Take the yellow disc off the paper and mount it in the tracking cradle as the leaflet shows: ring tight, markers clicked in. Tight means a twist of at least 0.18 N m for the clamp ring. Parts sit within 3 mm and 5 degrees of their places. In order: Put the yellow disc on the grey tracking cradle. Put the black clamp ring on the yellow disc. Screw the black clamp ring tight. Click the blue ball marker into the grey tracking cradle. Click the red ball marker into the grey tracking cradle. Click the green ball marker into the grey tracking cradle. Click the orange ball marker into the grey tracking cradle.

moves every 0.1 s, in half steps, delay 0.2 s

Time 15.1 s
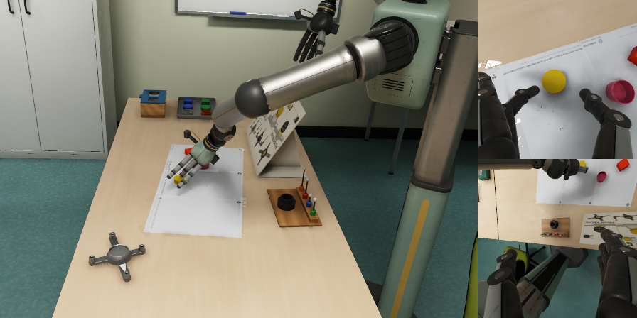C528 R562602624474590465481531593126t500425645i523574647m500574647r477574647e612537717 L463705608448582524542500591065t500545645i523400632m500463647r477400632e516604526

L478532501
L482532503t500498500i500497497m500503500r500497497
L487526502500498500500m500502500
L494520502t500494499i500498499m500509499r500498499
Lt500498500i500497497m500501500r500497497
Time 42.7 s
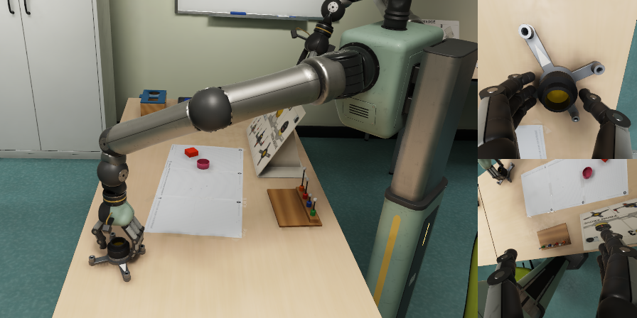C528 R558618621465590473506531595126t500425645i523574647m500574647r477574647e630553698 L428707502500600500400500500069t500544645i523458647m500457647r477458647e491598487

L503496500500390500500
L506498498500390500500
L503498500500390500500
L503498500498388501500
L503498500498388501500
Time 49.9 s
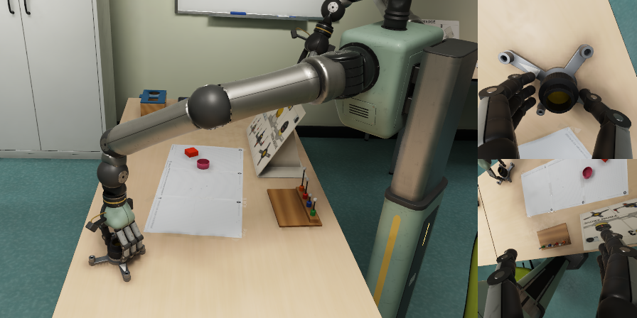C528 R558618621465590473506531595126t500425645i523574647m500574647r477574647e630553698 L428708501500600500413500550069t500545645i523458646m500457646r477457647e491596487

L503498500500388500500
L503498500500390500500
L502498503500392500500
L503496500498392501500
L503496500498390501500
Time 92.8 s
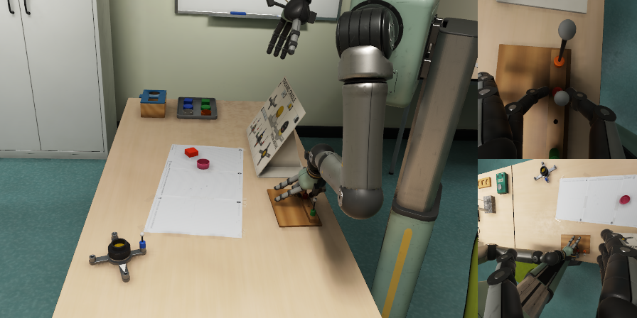C528 R536588586474590465480531593126t500425645i523574647m500574647r477574647e586523679 L567710585495588548600500509021t500520645i523402633m500481647r477398629e576638470

Lt500495498i500497497m500509497r500502502
Lt500492497i500501500m500513495r500506505
Lt500490496i500503503m500515494
Li500504503m500513495r500506505
L502494499i500504503r500506505
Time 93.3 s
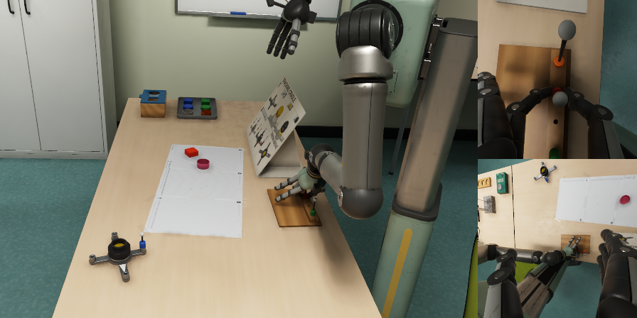C528 R536588586474590465481531593126t500425645i523574647m500574647r477574647e586523679 L567710585495588548600500509012t500516645i523406636m500486646r477402633e576638470

L502486499r500507505
L500480497i500504503r500507505
L500478497
L502480499r500505503
L502486499
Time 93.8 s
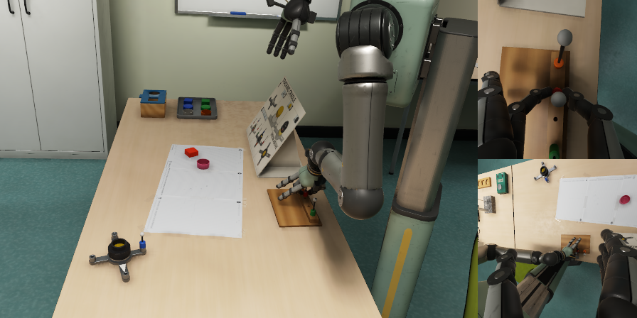C528 R536588586474590465481531593126t500425645i523574647m500574647r477574647e586523679 L567707585495588548600500509012t500515644i523410640m500486646r477411640e576638469

L500492497e492500499
Lr500503502
L500498500
hold
L498498497t500489496i500499499m500517493r500500499
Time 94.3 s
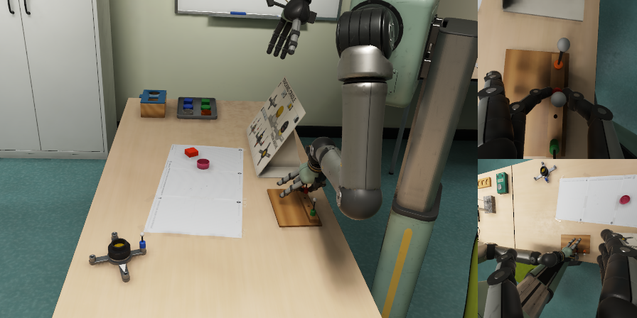C528 R536588586474590465481531593126t500425645i523574647m500574647r477574647e586523679 L567705585495588548600500509012t500515644i523411640m500486646r477415642e575638468

L487494485500496500500t500481492i500498499m500528486r500498498
L472490471500490500500t500477488i500499499m500534480r500499499
L449482453500480500500r500504502
L431476441500474500500t500477488m500534480
L423474434500472500500i500503502e491476447
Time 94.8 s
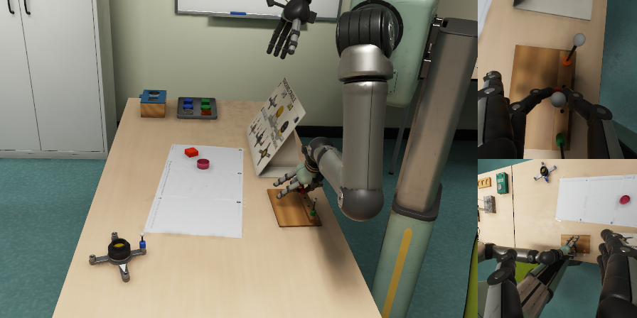C528 R537588586474590465480531593126t500425645i523574647m500574647r477574647e586523679 L561702579492588548598500517010t500514644i523411640m500486646r477416642e575636463

L418472431500470500500t500478489i500505503r500503501e489472447
L417472429500468503500e491472450
L420472430500470503500i500502501r500502501e495472455
L418472431498470501500i500502501e495474459
L419472432500470500500e494474465
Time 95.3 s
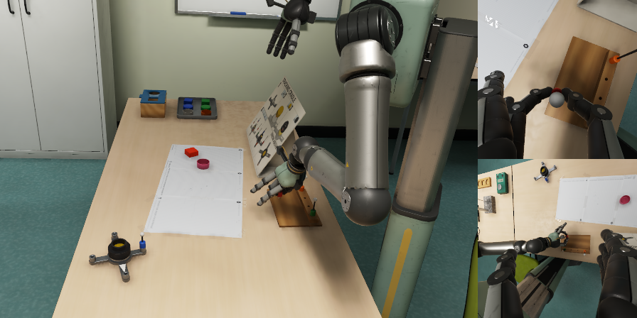C528 R536588585474590465481531593126t500425645i523574647m500574647r477574647e586523679 L541696563480587544591500541010t500514644i523415642m500486646r477421645e574630452

L418472431500470500500e493474466
L418472431498470501500e492478471
L418476431498470501500e491482477
L417480432498468501500i500502501e489484481
L418488431498468501500e488488487
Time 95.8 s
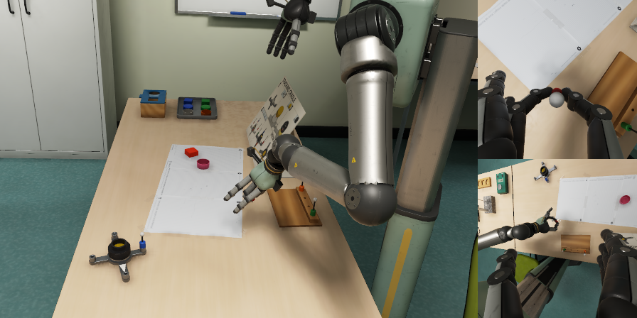C528 R536588585474590465481531593126t500425645i523574647m500574647r477574647e586523679 L516688542467588536574500567010t500514644i523416643m500486646r477422645e572622441

L417496429498470501500e489492491
L418506431500470500500e489498498
L417514432498470501500e488502504
L418522434498470501500e487506507
L418524434498470501500e485510511
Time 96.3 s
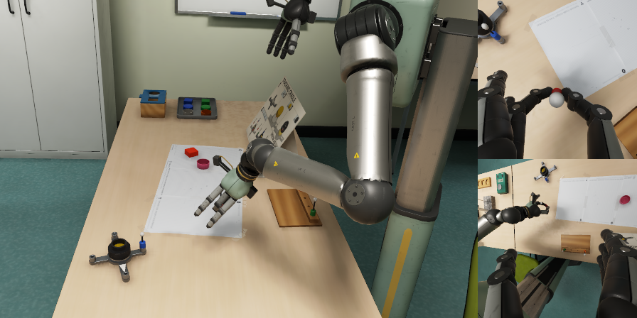C528 R536587585474590465481531593126t500425645i523574647m500574647r477574647e586523679 L492688523458588524552501586010t500514644i523418644m500486646r477422645e569619439

L417524432498468501500
L419524432501468502500e499530533
L419524432501470502500e495532538
L421524431498470501500e487532544
L419522432498470501500e479530547
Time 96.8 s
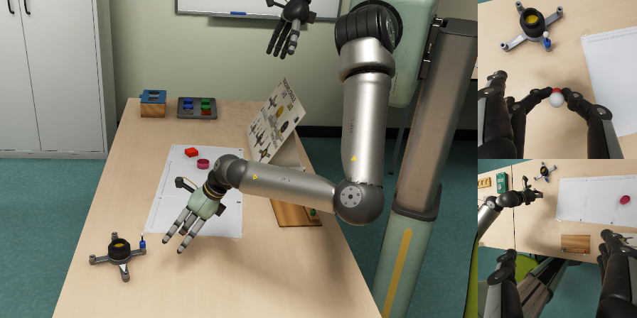C528 R536588585474590465480531593126t500425645i523574647m500574647r477574647e586523679 L472694506453587513527500596010t500514644i523418644m500486646r477422645e567623443

L422524436498470501500
L422524436498470501500
L428522441498472501500
L445516454498478501500
L463508470498486501500e465498510
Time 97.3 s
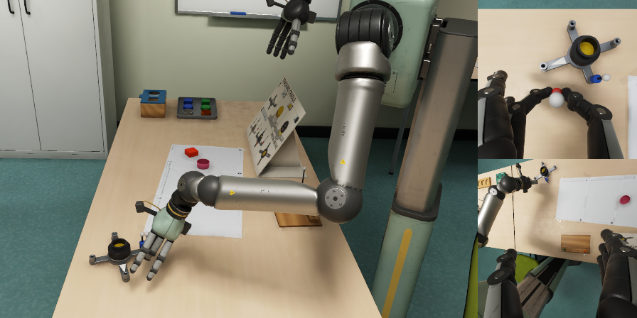C528 R536588585474590465481531593126t500425645i523574647m500574647r477574647e586523679 L448702486451587498498501600010t500514644i523418644m500486646r477422645e557630455

L482502486
L496498495500498500500
hold
hold
hold
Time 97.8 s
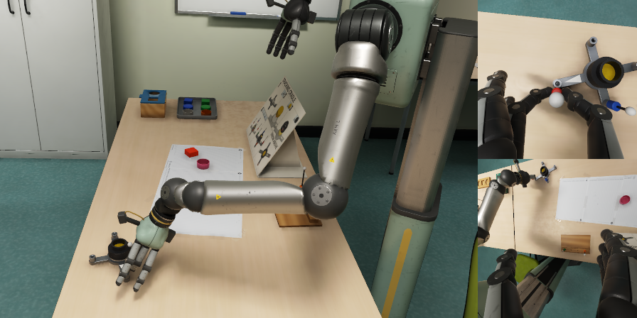C528 R536588585474590465480531593126t500425645i523574647m500574647r477574647e586523679 L442703482452587495491501600010t500514644i523418644m500486646r477422645e553630456

hold
L493500500498500501500
L484504499497500502500
L483506500496500501500
L486506501
L491506501
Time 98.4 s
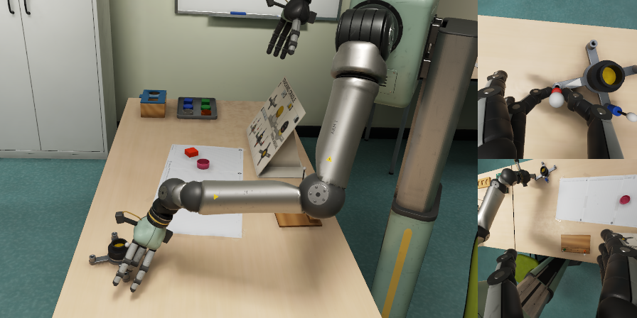C528 R536588585474590465481531593126t500425645i523574647m500574647r477574647e586523679 L440704482451587493491503600010t500514644i523418644m500486646r477422645e551630457

L501508502
L504510502
L503514500
L501514502
L501516502
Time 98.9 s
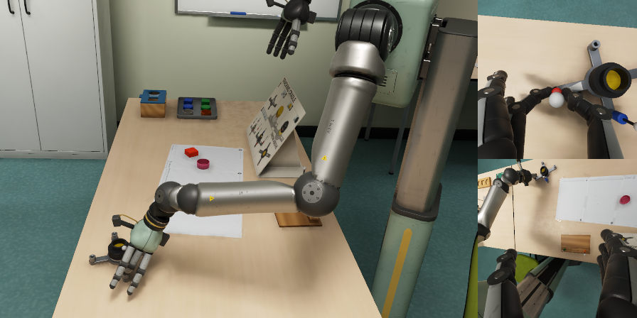C528 R536587585474590465480531593126t500425645i523574647m500574647r477574647e586523679 L438707482451587492491504600010t500514644i523418644m500486646r477422645e548630458

L501514502
L504518502
hold
hold
L503506500
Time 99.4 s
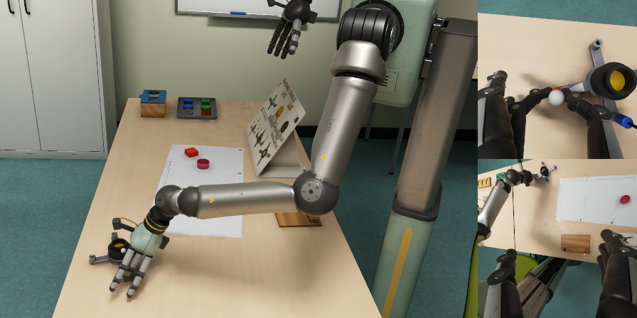C528 R537587585474590465480531593126t500425645i523574647m500574647r477574647e586523679 L438709482450587492491504599010t500513643i523418644m500486646r477422645e548630459

L504496499
L503492500e498496494
L503490500
hold
hold
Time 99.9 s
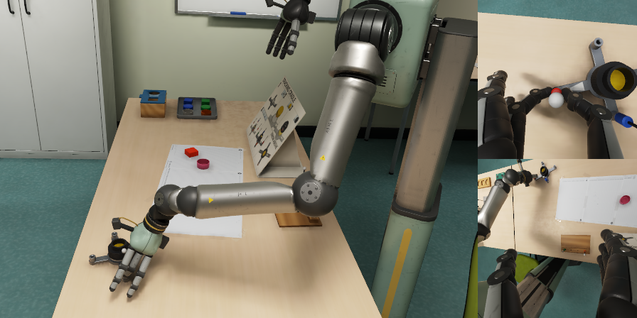C528 R536588585474590465481531593126t500425645i523574647m500574647r477574647e586523679 L438709482452587492491504600010t500514644i523418644m500486646r477422645e548630458

hold
hold
L501496502t500483493i500501500m500528486
L501498502t500494498m500510496
Lt500501500i500499500m500500501
L504494502i500499500m500499500
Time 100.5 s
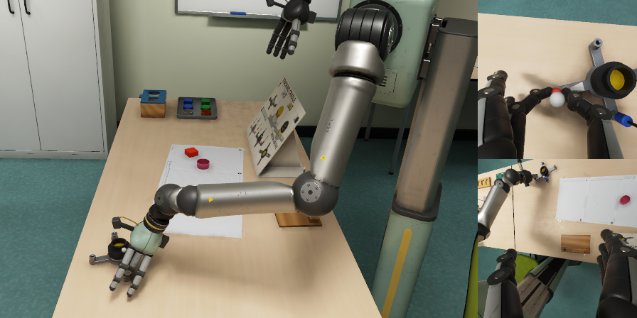C528 R536588585474590465481531593126t500425645i523574647m500574647r477574647e586522679 L438708482451587492491504600010t500514644i523418644m500486646r477422645e548630458

L520484503500506500500
L537474508500512500500t500501500m500500499
L558470515500518500500t500503500m500499499
L574472523500524500500t500506500i500493496m500496499r500492496
L583482534500532500500t500507500i500487491m500495500r500486492e552484460
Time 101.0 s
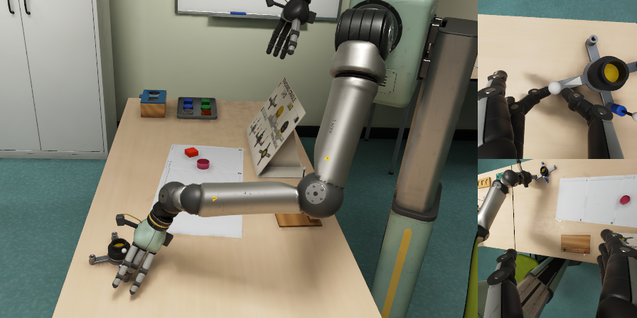C528 R536588585474590465481531593126t500425645i523574647m500574647r477574647e586523679 L443705483451587496497503600014t500516644i523418644m500484646r477422645e555629454

L589490542500538500500i500486490r500481488e547478456
L592496549502538499500t500504501i500487490r500487491e546478462
L596498552502536499500i500491493r500489492e544478468
L597498553500536500500i500494495r500493494e542476470
L600498554502536499500i500496497r500495496e538474470
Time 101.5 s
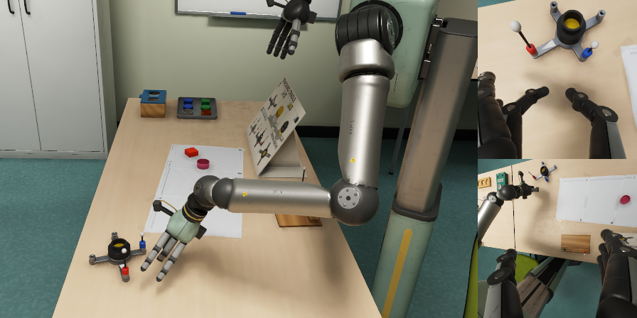C528 R536588585474590465481531593126t500425645i523574647m500574647r477574647e586523679 L466702495452587511528503596026t500523645i523403633m500479646r477404634e569624443

L596498552502536499500e531476475
L599500552502536499500e529476479
L597498553502536499500e526478481
L597498553500536500500e523482484
L599498555500536500500
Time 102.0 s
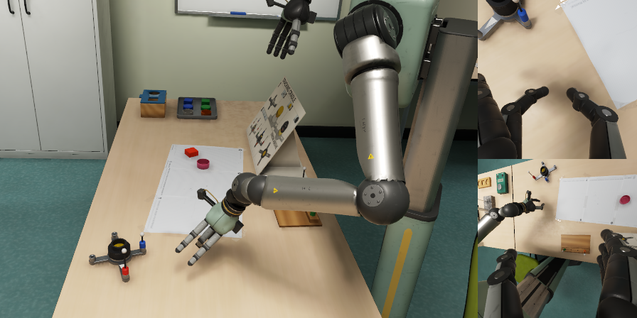C528 R536587585474590465481531593126t500425645i523574647m500574647r477574647e586523679 L493702509459587526558503581027t500524645i523397629m500479646r477398629e578617436

L595498553502534499500
L597498553502536499500
L596498552502536499500
L600498554500536497500
L597498553500536497500
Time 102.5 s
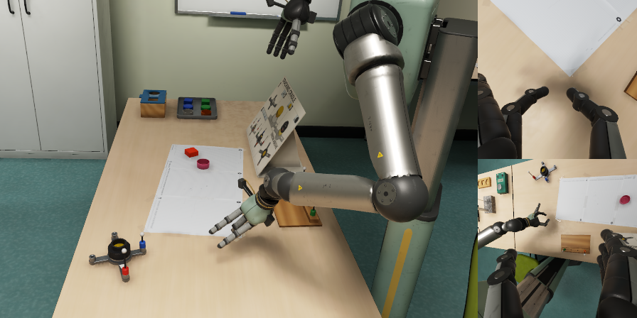C528 R536588585474590465481531593126t500425645i523574647m500574647r477574647e586523679 L520702524471588539582502557027t500524645i523397629m500479646r477398629e584614434

L599498555502536499500
L596498554502536499500
L596498554502536499500e508510514
L597498553502536499500e507512517
L593498551502534499500
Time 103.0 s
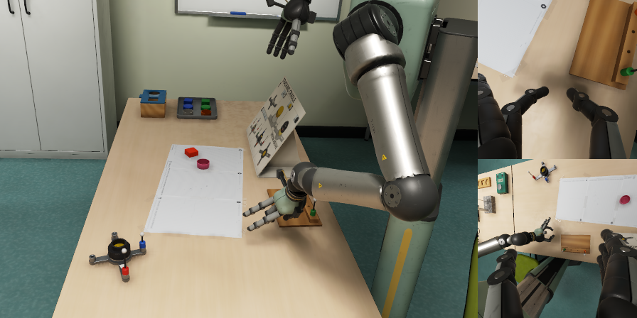C528 R536588585474590465481531593126t500425645i523574647m500574647r477574647e586523679 L546701540487588546597501526027t500524645i523397629m500479646r477398629e589616437

L587498549500532500500
L567498538500524500500
L548500525500518497500
L524500510
hold
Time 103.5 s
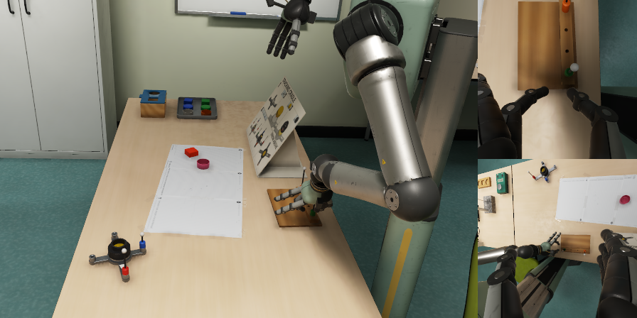C528 R536588585474590465481531593126t500425645i523574647m500574647r477574647e586523679 L567701551499588548600501500027t500524645i523397629m500479646r477398629e592619442

hold
hold
L503508510
L504518522
L504526529
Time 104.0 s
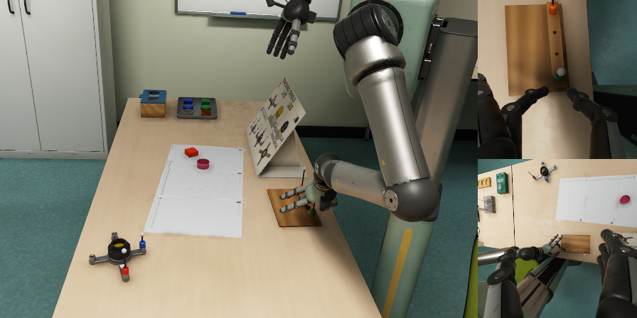C528 R536588585474590465481531593126t500425645i523574647m500574647r477574647e586523679 L570702553502587548600500496027t500524645i523397629m500479646r477398629e592620444

L505530528t500499500m500501501
L505526524t500496499m500503499
L503522515t500499500m500501500
L502512506
L501502502
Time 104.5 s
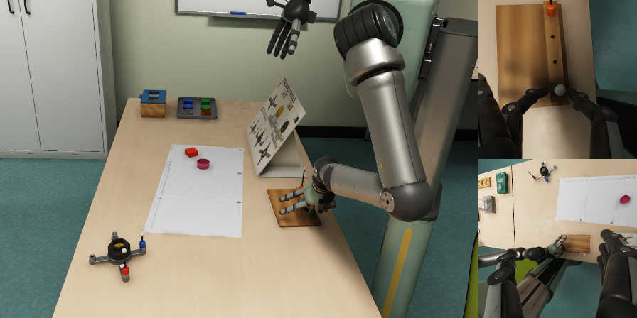C528 R536588586474590465481531593126t500425645i523574647m500574647r477574647e586523679 L571709560502588548600500496024t500522645i523397629m500480646r477398629e593626451

hold
Lt500498500m500501500
Lt500495500m500504500
L502500499
Lt500495500m500504500
Lt500499500m500501500
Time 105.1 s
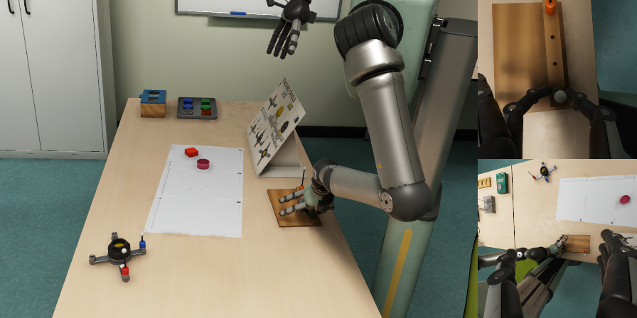C528 R536588585474590465480531593126t500425645i523574647m500574647r477574647e586523679 L571710561502587548600500496019t500519645i523397629m500483646r477398629e593626452

Lt500496499i500501501m500505499r500501501
Lt500493497i500504503m500511496r500504503
Lt500490496i500507506m500514494r500506505
L502498499i500506505m500513495r500506505
L502494499i500506505r500506505
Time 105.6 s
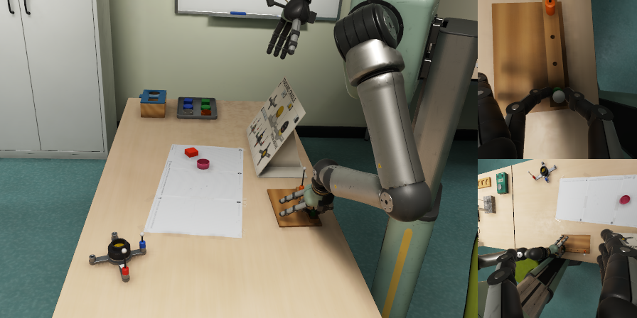C528 R536588585474590465481531593126t500425645i523574647m500574647r477574647e586523679 L571710561502587548600500496013t500516644i523400631m500486646r477400632e593626452

L502488499i500506505r500506505
L502482499i500507505r500507505
L500478500
L499480498
L502484499i500503502r500503502
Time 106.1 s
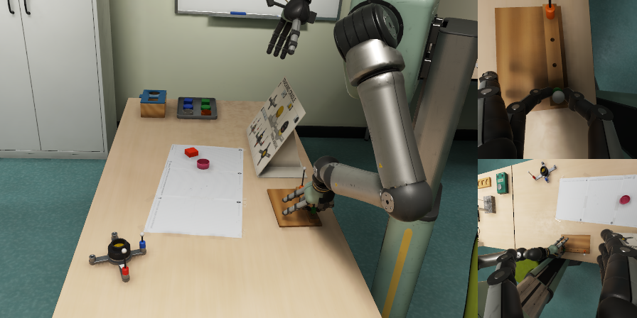C528 R536588585474590465481531593126t500425645i523574647m500574647r477574647e586523679 L571706561502588548600500496012t500516644i523410639m500486646r477410639e594625451

L502490499i500503502r500503502
L502496499
hold
hold
L484494494501498502500t500485494i500499499m500521490r500499499
L463486487501494502500t500478489m500532482
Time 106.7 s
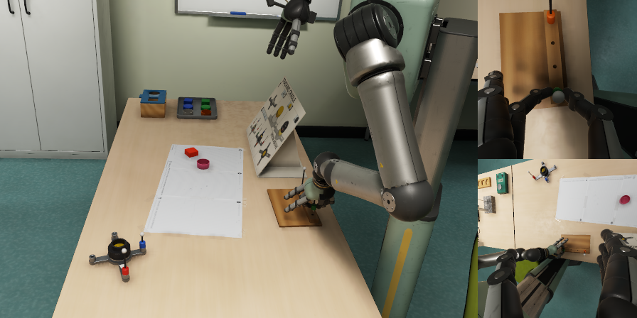C528 R536588585474590465481531593126t500425645i523574647m500574647r477574647e586523679 L571704561502587548600500496012t500516644i523413641m500486646r477414642e594625450

L439478480500488500500t500477489m500533481r500500499
L418474475500486500500i500502501r500502501
L404468473500484500500i500504502m500533481r500504502
L403468471498482501500t500478489r500506503e454506491
L406468472498482501500i500504502
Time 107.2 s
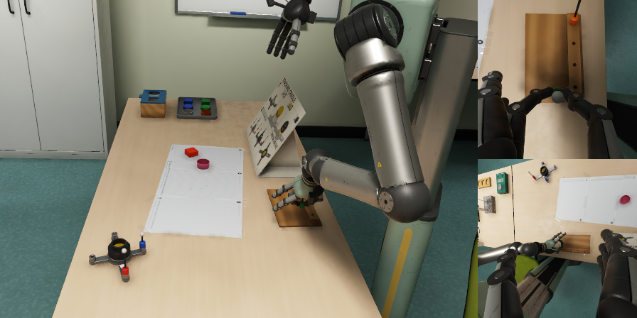C528 R536588585474590465480531593126t500425645i523574647m500574647r477574647e586523679 L555699556497587549600500505010t500514644i523414641m500487645r477415642e588625448

L404468473500484500500i500504502r500504502
L403468471500484500500i500504502r500504501
L404468473500482500500
L404468473500482500500
L401468472500482500500
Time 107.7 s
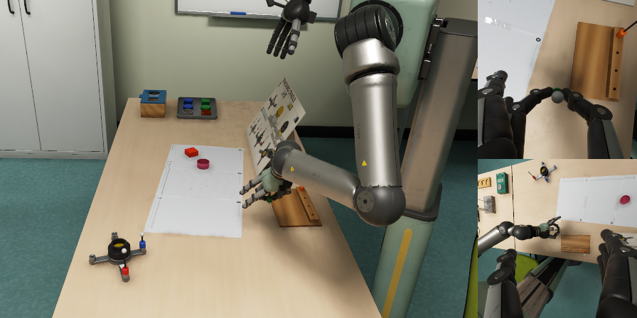C528 R536588585474590465481531593126t500425645i523574647m500574647r477574647e586523679 L531691549490588547598500520010t500514644i523419644m500487645r477421645e577626447

L404474473500484500500
L400478471498484501500
L399486472498482501500
L399494472500482500500
L401506472500482500500
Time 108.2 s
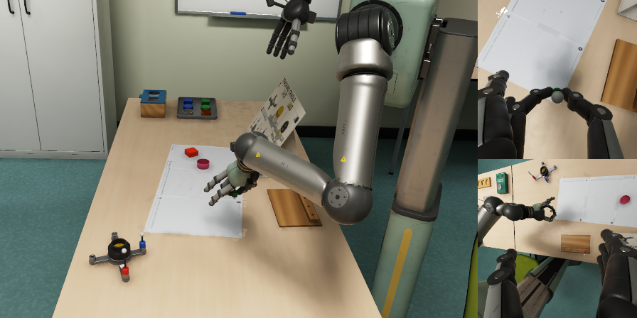C528 R536588585474590465481531593126t500425645i523574647m500574647r477574647e586523679 L501683541482588544593501537010t500514644i523420645m500487645r477423645e558626448

L399512472500482503500
L403518474500482503500
L401520472500482500500
L404522473500482500500
L403522474500482503500
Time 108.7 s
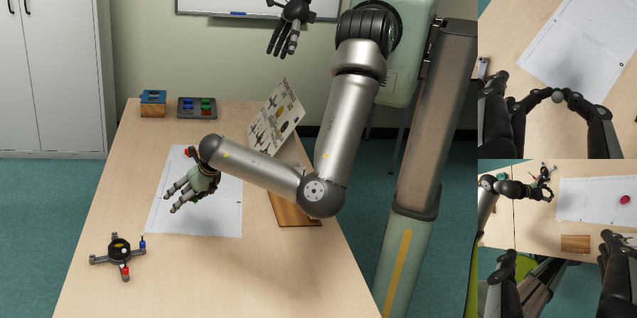C528 R536588585474590465481531593126t500425645i523574647m500574647r477574647e586523679 L475686534475588541586501551010t500514644i523420645m500487645r477423645e549627452

L401522472500482503500
L401520472500482500500
L401520472500482500500
L404522476498484501500
L409528477498482501500
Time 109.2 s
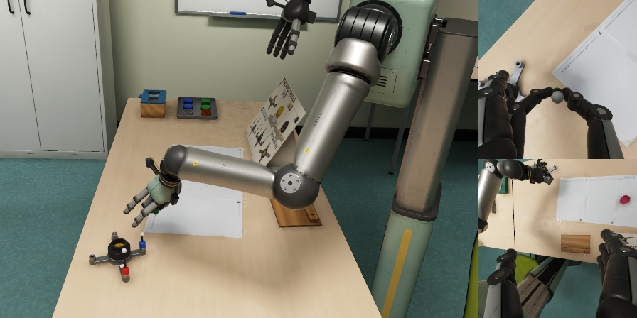C528 R536588585474590465481531593126t500425645i523574647m500574647r477574647e586523678 L445693525468588536575500566010t500514644i523420645m500487645r477423645e533626462

L424534480498482501500
L455536488500486503500
L482534496500492503500
L500520497498496501500
hold
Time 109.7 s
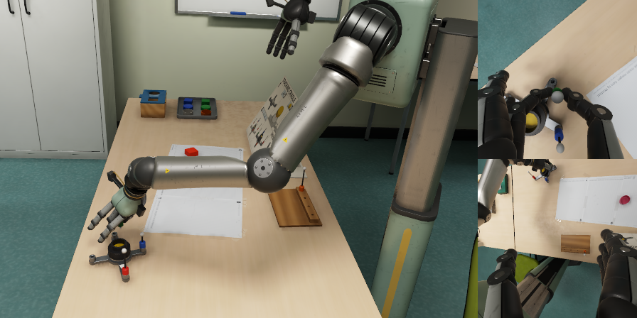C528 R536588585474590465481531593126t500425645i523574647m500574647r477574647e586523678 L425701520463588531566501575010t500514644i523420645m500487645r477423645e523624470

hold
hold
hold
hold
hold
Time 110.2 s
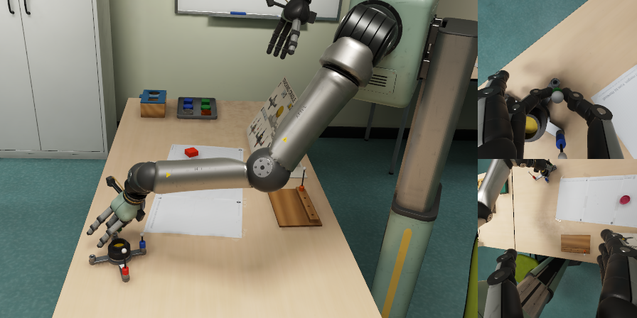C528 R536588585474590465481531593126t500425645i523574647m500574647r477574647e586523678 L425703520462588530564501577010t500514644i523420645m500487645r477423645e523625471

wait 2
L495498506
L485500511
L484500512498500501500
L487500509
L492504506
L498506501
